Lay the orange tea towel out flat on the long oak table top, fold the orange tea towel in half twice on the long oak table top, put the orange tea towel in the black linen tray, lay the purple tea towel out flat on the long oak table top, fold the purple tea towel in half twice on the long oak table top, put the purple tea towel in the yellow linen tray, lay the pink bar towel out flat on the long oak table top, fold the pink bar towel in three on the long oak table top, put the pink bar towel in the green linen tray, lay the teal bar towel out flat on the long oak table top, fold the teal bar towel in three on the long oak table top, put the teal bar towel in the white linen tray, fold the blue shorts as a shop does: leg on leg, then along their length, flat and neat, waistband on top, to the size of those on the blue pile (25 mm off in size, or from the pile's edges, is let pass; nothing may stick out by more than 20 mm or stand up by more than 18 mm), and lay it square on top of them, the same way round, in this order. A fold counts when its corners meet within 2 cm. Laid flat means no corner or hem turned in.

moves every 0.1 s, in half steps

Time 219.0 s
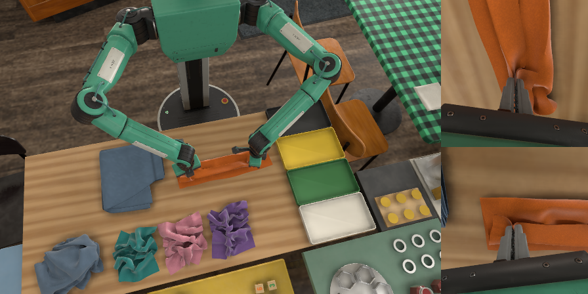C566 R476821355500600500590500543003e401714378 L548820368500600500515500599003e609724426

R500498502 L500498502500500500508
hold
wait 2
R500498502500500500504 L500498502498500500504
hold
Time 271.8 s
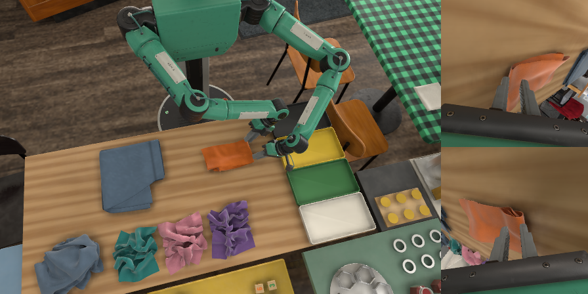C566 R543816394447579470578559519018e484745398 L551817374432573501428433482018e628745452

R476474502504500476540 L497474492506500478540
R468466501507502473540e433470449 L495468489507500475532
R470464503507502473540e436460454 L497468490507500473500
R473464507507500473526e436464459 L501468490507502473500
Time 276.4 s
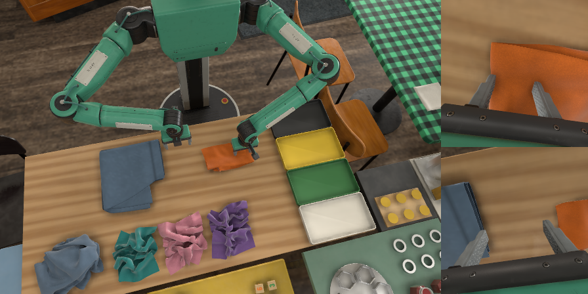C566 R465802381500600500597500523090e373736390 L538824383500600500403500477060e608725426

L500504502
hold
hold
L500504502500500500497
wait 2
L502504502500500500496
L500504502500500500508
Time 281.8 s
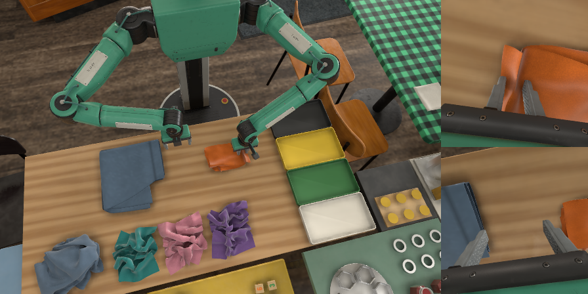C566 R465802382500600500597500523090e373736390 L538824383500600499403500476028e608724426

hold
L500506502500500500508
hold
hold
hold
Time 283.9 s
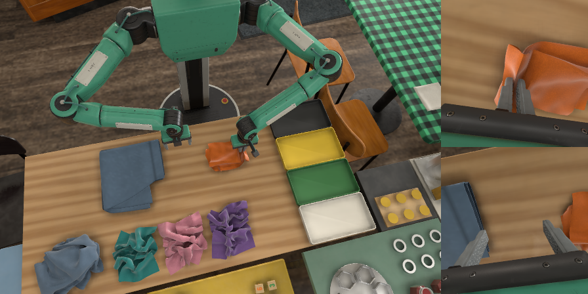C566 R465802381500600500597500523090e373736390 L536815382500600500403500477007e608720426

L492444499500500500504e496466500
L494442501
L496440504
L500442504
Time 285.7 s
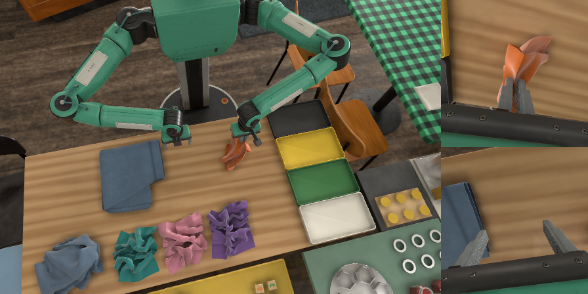C566 R465802381500600500597500523090e373736390 L535789382500600500403500477007e610706430

hold
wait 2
R474492501494492499500 L498482500
R446486499488486497500 L496468500
R434482499486482495500 L494460501
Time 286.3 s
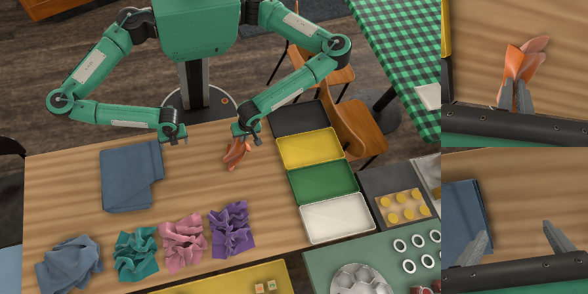C566 R460800381501600496596500528090e367735393 L535786382500600500403500477007e610704430

R436480500486482495500 L496462502
R438482500486482495500 L498464498e494480501
R438484502486484495500 L498466496
R438486502488484497500 L494466497
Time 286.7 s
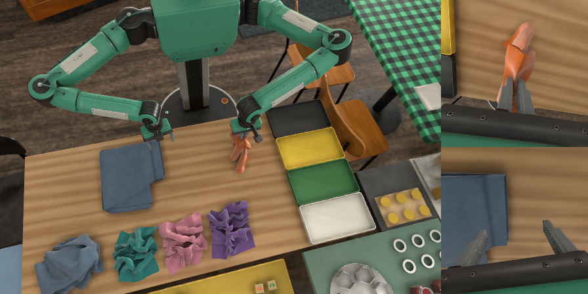C566 R446797381507599486591499540090e352732406 L534778381500600500403500477007e609700431

R440486502488484497500e439480566 L490466499
R459490504490486495500 L471476493
R480496504492490495500 L449488487
R490500503494494497500 L439498484
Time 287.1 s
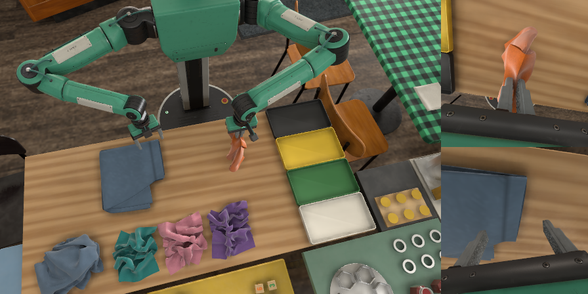C566 R437795381512597480587500550090e342729418 L527773379500600500403500477007e604698427

R490500503494494497500 L439498484
R489498505494494495500 L441496484
R491496507494494495500 L443494486
R491496505492494495500 L443494486
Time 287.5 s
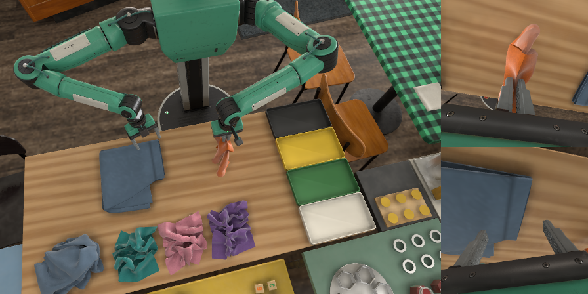C566 R434795382515596477584499554090e339729423 L514773375500600500403500477007e593698420

R492496503492494495500 L443496484
R490498503494494497500 L441496484
R490498503494494497500 L441496486e442496474
R491498505494492495500 L441494488e442496476
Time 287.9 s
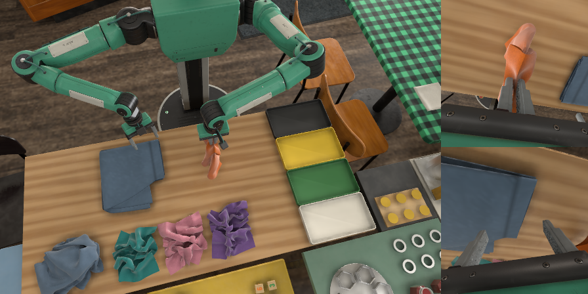C566 R432795382519594473582500557090e336728428 L501773371500600501403500477007e582698414

R491496507494492495500 L441494486
R491496507494494495500 L439496486
R491498505492494495500 L439498484
R491498505492494495500 L439498484
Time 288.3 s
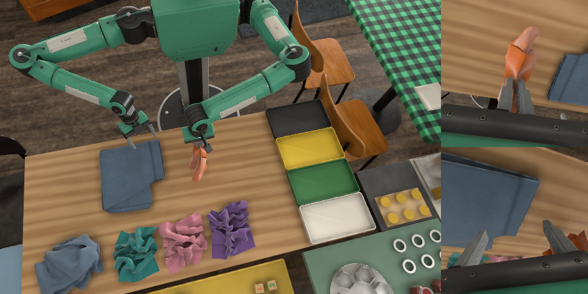C566 R430795383524592470579500562090e333727435 L488772368500600501403500477007e569699410

R491498505494494495500 L441496484
R491496505494492497500 L443494486
R491496505494494497500 L447494489
R497496506496496498500 L468496495
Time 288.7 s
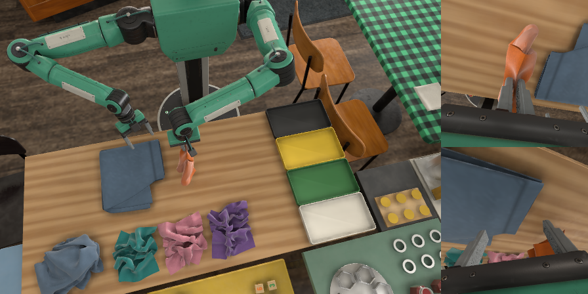C566 R428795383528590467576500565090e330726440 L475771364500600501403500477007e557700407

R500498504 L490496499
hold
L504498502
hold
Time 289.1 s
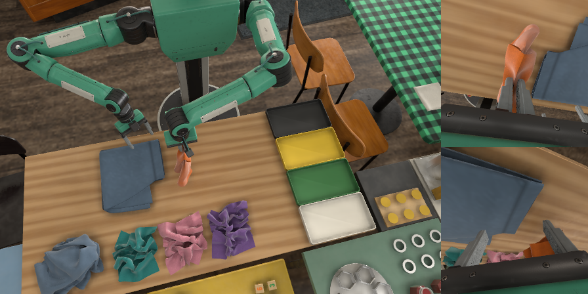C566 R428795384529590467575500566090e330726441 L474771364500600500403500477007e555701407

hold
hold
hold
hold
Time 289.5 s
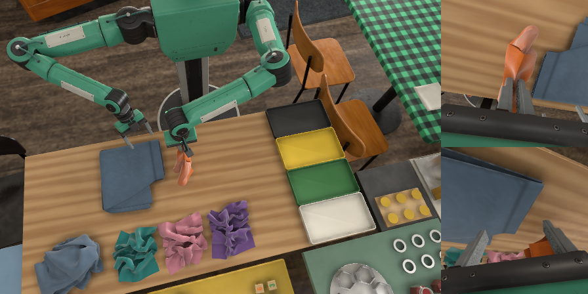C566 R427795384529590467575500566090e330726441 L474771364500600500403500477007e555701407

hold
hold
hold
hold
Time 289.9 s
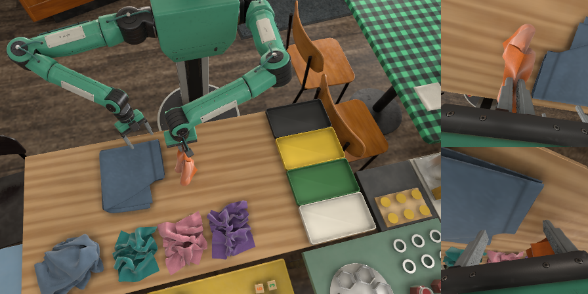C566 R428795384529590467575500566090e330726441 L474771364500600500403500477007e555701407

hold
hold
hold
hold
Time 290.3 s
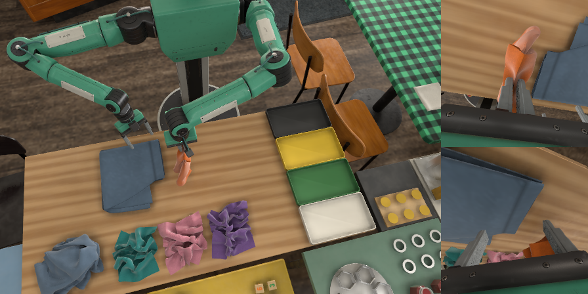C566 R428795384529590467575500566090e330726441 L474771364500600500403500477007e555701407

hold
hold
hold
hold
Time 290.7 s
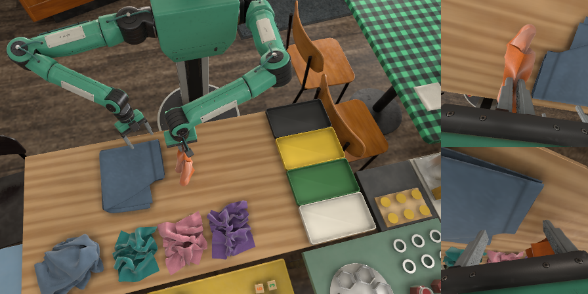C566 R428795384529590467575500566090e330726441 L474771364500600500403500477007e555701407

hold
hold
hold
hold
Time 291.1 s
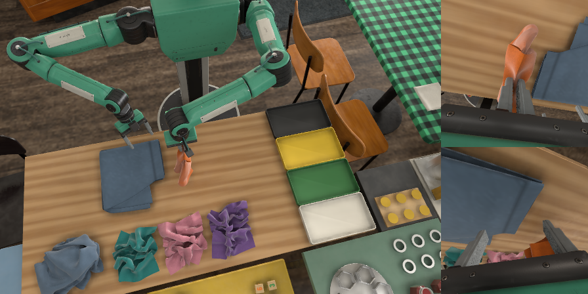C566 R428795384529590467575500566090e330726441 L474771364500600500403500477007e555701407

hold
hold
hold
hold
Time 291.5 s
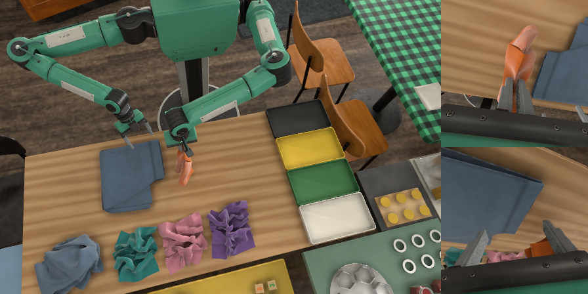C566 R428795384529590467575500566090e330726441 L474771364500600500403500477007e555701407

hold
hold
hold
hold
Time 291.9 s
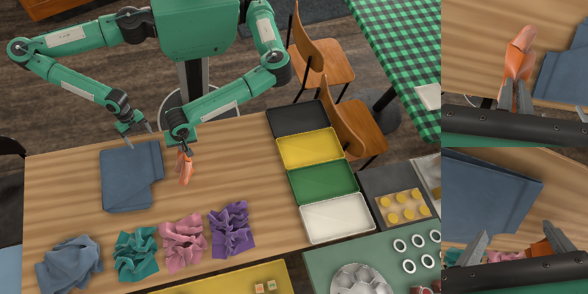C566 R428795384529590467575500566090e330726441 L474771364500600500403500477007e555701407

hold
hold
hold
hold
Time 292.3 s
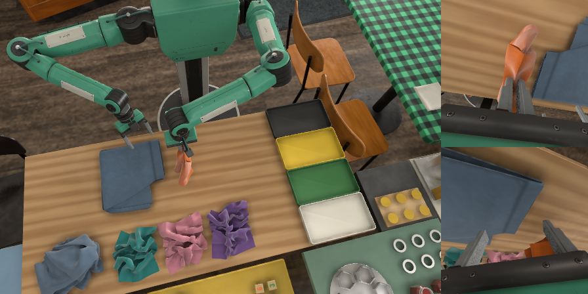C566 R428795384529590467575500566090e330726441 L474771364500600500403500477007e555701407

hold
hold
hold
hold
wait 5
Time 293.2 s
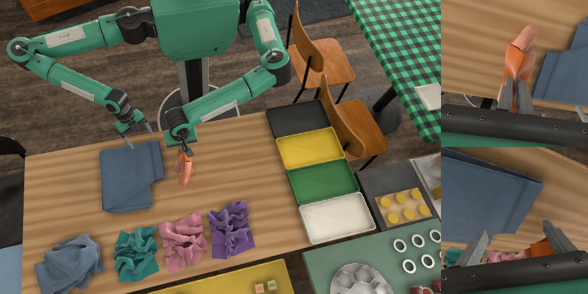C566 R428795384529590467575500566090e330726441 L474771364500600500403500477007e555701407

R502498502500500500520 L513506507
L525512513
L529516515
L529516515
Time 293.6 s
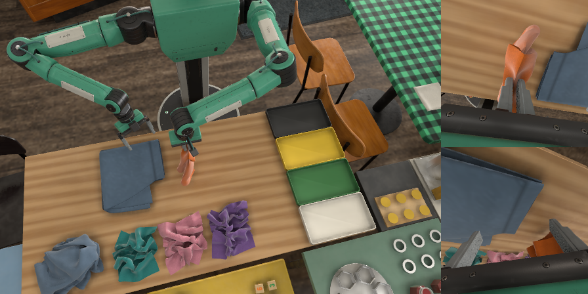C566 R428795384529590467575500566110e330726441 L478774366500600500403500477007e559701407

R506498503502504502500 L535514515
R510498501502506502500 L545512514
R512498501502506502500 L551512515
R512498503504506502500 L551512515
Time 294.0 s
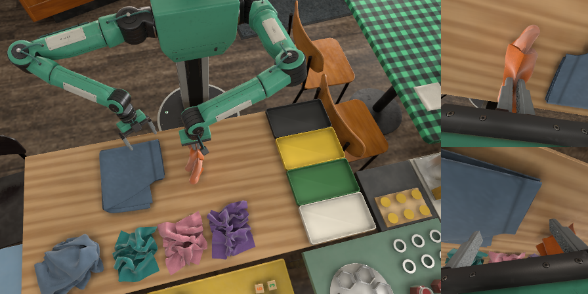C566 R429795383526591468578500563110e331727438 L488778369500600500403500477007e568702409

R512498503504508504500 L549510515
R510498503504508504500 L549510515
R512498503504506502500 L549510515
R514498503504508502500 L549512515
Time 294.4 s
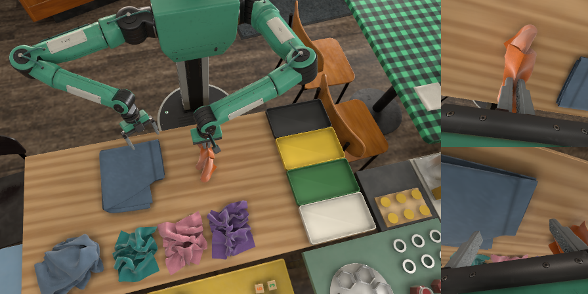C566 R432795384522592469581500559110e333728433 L498780371500600500403500477007e578702412

R524500502506510505500 L547516515
R536502504508510505500 L547520513
R540504504508512505500 L547524511
R540504506508512505500 L547524513
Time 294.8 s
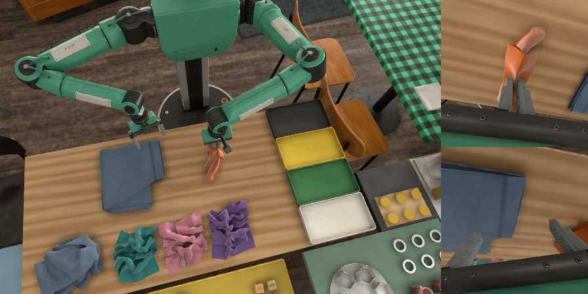C566 R439796384517595472586500552110e339730422 L508785373500600500403500477007e586704415

R540502506508512505500 L547522515e531504515
R540500504508512505500 L547522515
R538502504506510505500 L543524512
R540502504506508503500 L539530512
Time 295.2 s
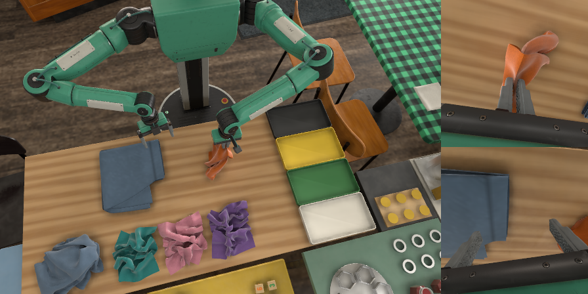C566 R447797384512596476590500544110e348733411 L517791376500600500403500477007e594705418

R540502504506508503500e543502454 L535532511
R538502502504508502500 L535532511
R538500504504506502500 L537530512
R536502506506506503500 L539530510
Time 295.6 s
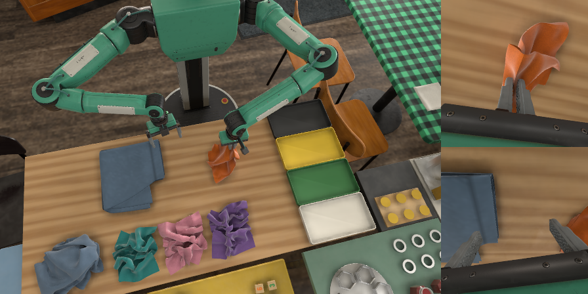C566 R455797384509597480592500540110e357734402 L525798378500600500403500477007e599709421

R538500504506508503500 L539528510
R538502504504508502500 L537528510
R538502502504508502500 L537528510
R538500502506508503500 L535530510
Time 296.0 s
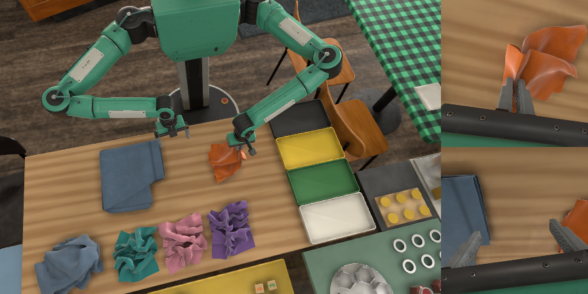C566 R463798384506598483594501534110e366735394 L533805379500600500403500477007e605712424

R538500502506506501500 L533530511
R536502500506506501500 L533528511
R536502502506506503500 L531526511
R538500502506506503500 L531528511
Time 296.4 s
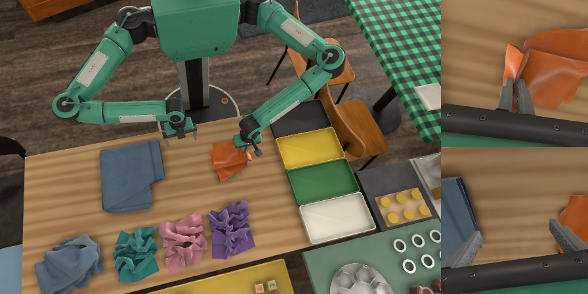C566 R471798384504599487596500529110e375737389 L540811381500600500403500477007e609715427

R538500500506508503500 L531528509
R536502502506508501500 L529526509
R536502502506506501500e542500480 L529526509
R536500502508506503500 L527526509e511512509
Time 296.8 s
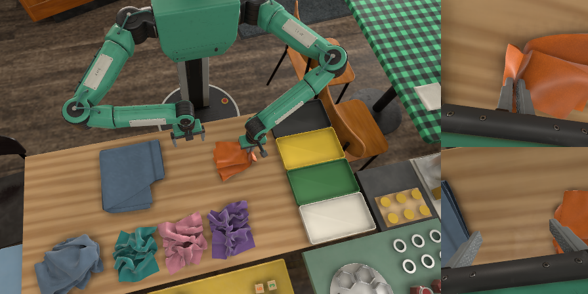C566 R479799384502600492597500524110e384738384 L546817383500600500403500477007e613719430

R536500502508504503500 L527524509
R536504502508502501500 L525518507
R534506501508500501500 L521520508
R532504499508500501500 L520514506
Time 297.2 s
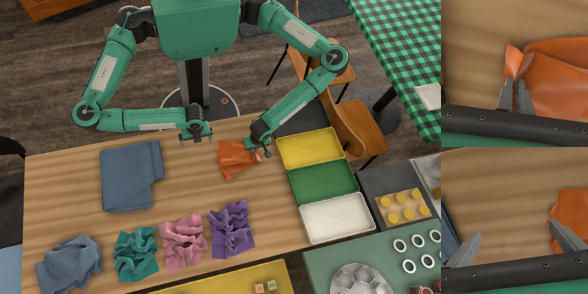C566 R486800384500600498597500523110e393738381 L551822384500600500403500477007e616721432

R520502500506500501500 L514508505
hold
R500498502
hold
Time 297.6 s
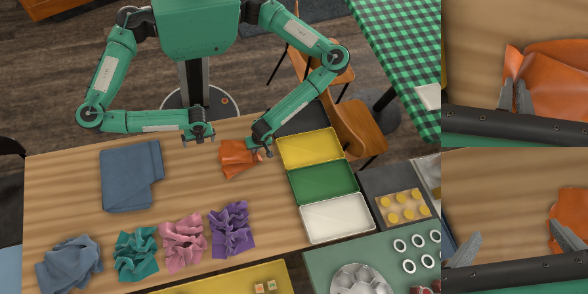C566 R488800384500600500597500523110e395739380 L553822384500600500403500477007e617721433

L498502502
L500510502
L500514504
L500512504
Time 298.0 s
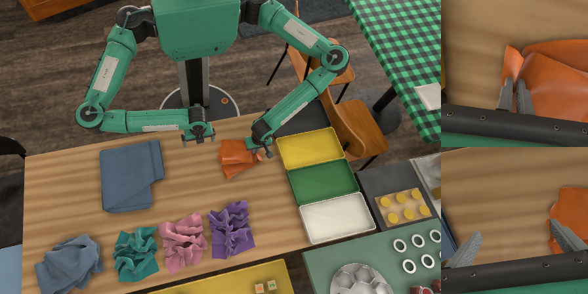C566 R488800384500600500597500523110e396739380 L552823384500600500403500477007e616722433

L500512504
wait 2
L500512504500500500540
L500512504500500500540
L500512504502500500540
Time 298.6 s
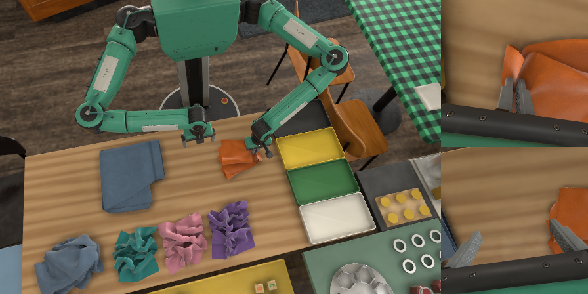C566 R488800384500600500597500523110e396739380 L552823384500600499403500477007e616722433

L500512504502500500540
L500512504500500500540
L502508504500500500532
hold
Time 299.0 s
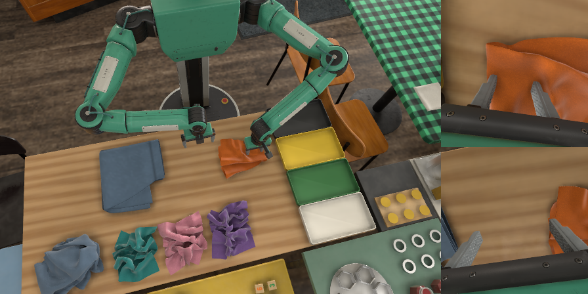C566 R488800384500600500597500523110e395739380 L552824384500600499403500477059e616722433

hold
hold
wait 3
L502494504
L502480504
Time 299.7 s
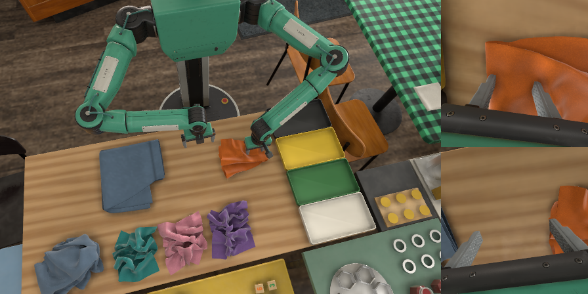C566 R488801384500600500597500523110e395739380 L552823384500600500403500477060e616722433

L500470502
L496462498
R502498498 L490446483
R507500493 L481430468e483464486
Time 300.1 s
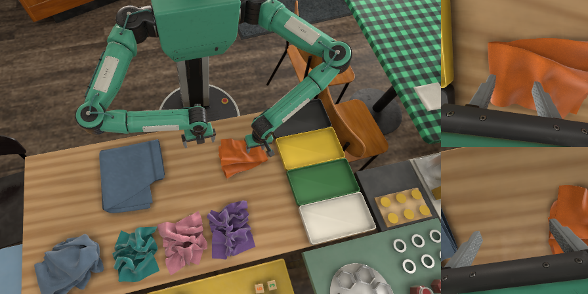C566 R489800383500600500597500523110e396739380 L551813381500600500403500477060e617718434

R509500489 L476420461
R511498489 L476418461
R511498489 L480418462
R511498491 L483422464
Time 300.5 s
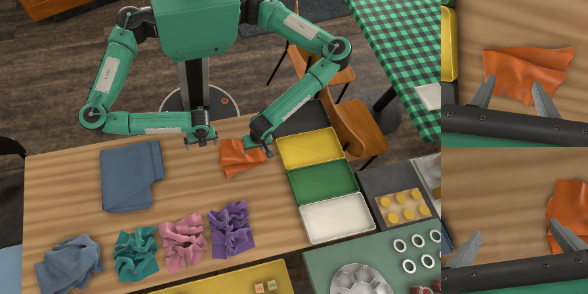C566 R491801380500600500597500523110e398739380 L547796373500600500403500477060e613709431

R507498495 L488450479
L494482495
hold
hold
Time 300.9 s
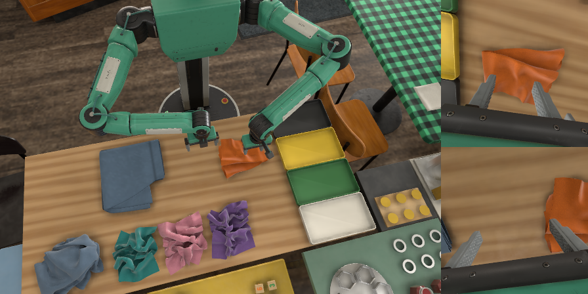C566 R492800380500600500597500523110e399739379 L546792371500600500403500477060e611707430

R504508502503498488493
R508516503509498475500
R508520505513498469493
R508518505513498467500
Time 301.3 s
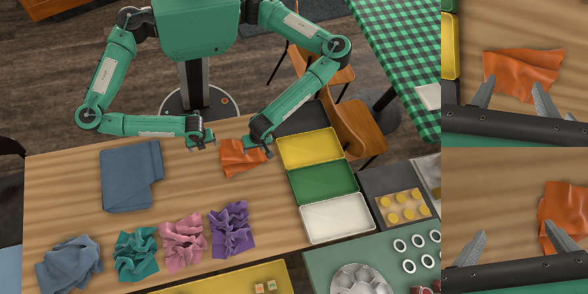C566 R493804380517598507595481524095e393744382 L546792371500600500403500477060e611707430

R510516503513498467493
R510516503513498469500
R510518503513498469493
R512518505511498467500
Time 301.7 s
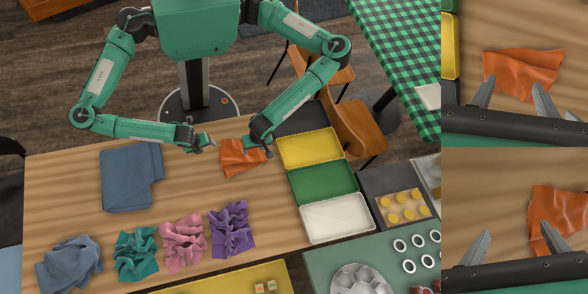C566 R496808380539590517588458522081e384751388 L546792371500600500403500477060e611707430

R510516505511498469493
R510514505513498469500
R510514505513498469493
R510514505511498467500
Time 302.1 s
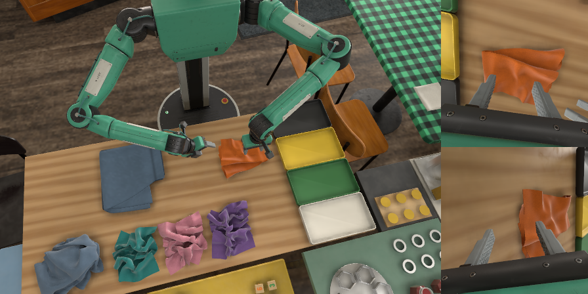C566 R498811381559577526575437518067e378759394 L546792371500600500403500477060e611707430

R510512503511498469493
R510510503511498471500
R506506503508500481495
hold
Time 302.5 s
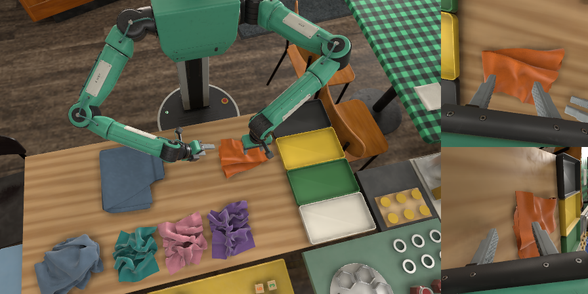C566 R499813381571564531563423514055e375767399 L546792371500600500403500477060e611707430

hold
hold
L483514526500506500493
L465528551500512500500
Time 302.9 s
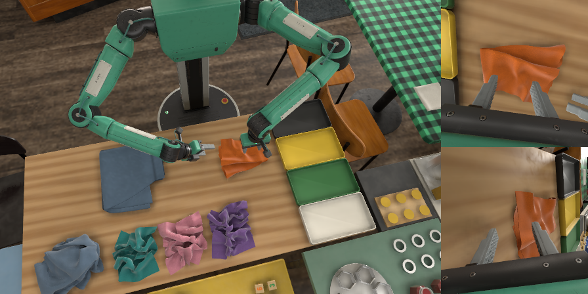C566 R499813381571564531563423514055e375767400 L543794374500600500402500480053e611707430

L456536560500516500494e489508489
L456536558500516500500
L458538558500514500500
L460542558500516500500
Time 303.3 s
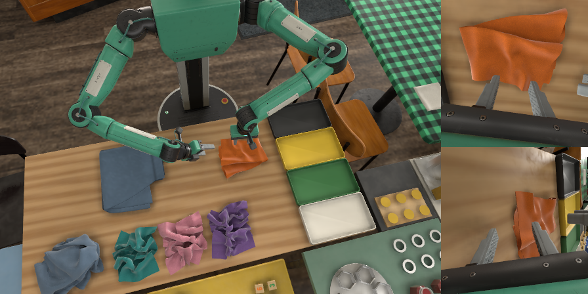C566 R499813381571564531563423514055e375767400 L534803386500600500400500491048e609710428

L465550551500516500500
L467560545500516500500
L468566541500516500500
L470562537500516500500e472536477
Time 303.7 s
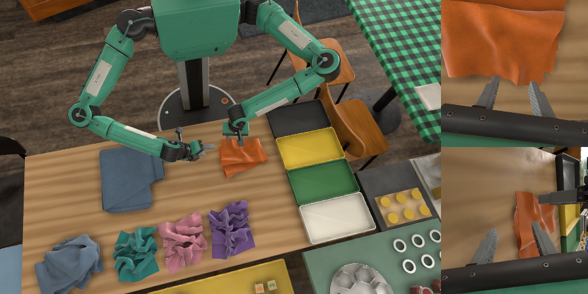C566 R499813381571564531563424514055e375767400 L527816396500600500400500503048e605717424

L479540526
hold
hold
hold
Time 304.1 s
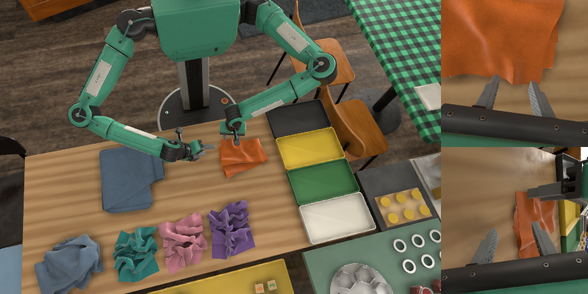C566 R499813381571564531563423514055e375767400 L525819398500600500400500506048e603719422

hold
hold
L502500500
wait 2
L500498502
hold
L500500502
